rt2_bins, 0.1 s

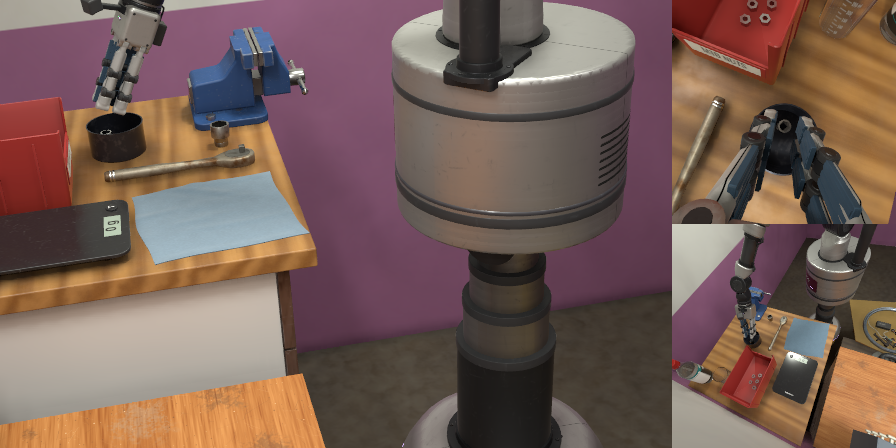R 616 200 101, 26 35 -90, 81 -59 0, 23. Camera -617 1329 731, 51 -71 -48, -83 -55 -6

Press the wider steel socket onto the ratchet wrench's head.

0 113 118 128 130 126 125 205
